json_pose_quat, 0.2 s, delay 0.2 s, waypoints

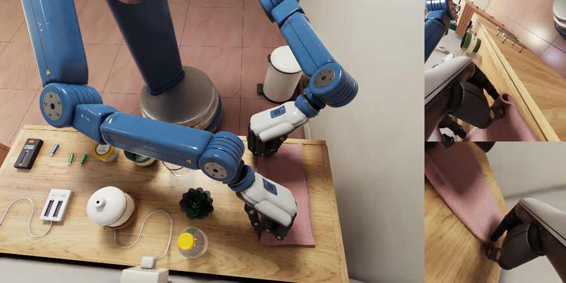R 954 -268 28, 38 -38 -84, 70 71 0, 3, tips 22 50 176, 22 88 177, 9 62 99, -14 58 87, -30 56 79. L 794 -112 29, 27 -27 -92, 71 70 0, 6, tips 21 -48 176, 22 -87 178, 9 -63 97, -14 -58 88, -30 -56 80. Camera 916 -390 671, -36 25 -90, 65 76 -4
{"right": {"position": [0.954, -0.268, 0.028], "rotation": [0.257, 0.365, 0.888, -0.108], "gripper": 0.003, "thumb": [0.022, 0.050, 0.176], "index": [0.022, 0.088, 0.177], "middle": [0.009, 0.062, 0.099], "ring": [-0.014, 0.058, 0.087], "little": [-0.030, 0.056, 0.079]}, "left": {"position": [0.794, -0.112, 0.029], "rotation": [0.181, 0.377, 0.905, -0.075], "gripper": 0.006, "thumb": [0.021, -0.048, 0.176], "index": [0.022, -0.087, 0.178], "middle": [0.009, -0.063, 0.097], "ring": [-0.014, -0.058, 0.088], "little": [-0.030, -0.056, 0.080]}}

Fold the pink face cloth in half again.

{"right": {"rotation": [0.256, 0.365, 0.888, -0.108], "gripper": 0.015, "thumb": [0.022, 0.041, 0.177], "index": [0.021, 0.093, 0.178], "middle": [0.009, 0.062, 0.103], "ring": [-0.014, 0.058, 0.092], "little": [-0.030, 0.056, 0.083]}, "left": {"rotation": [0.181, 0.377, 0.905, -0.076], "gripper": 0.016, "thumb": [0.022, -0.041, 0.176], "index": [0.022, -0.092, 0.178], "middle": [0.009, -0.063, 0.101], "ring": [-0.014, -0.058, 0.092], "little": [-0.030, -0.055, 0.085]}}
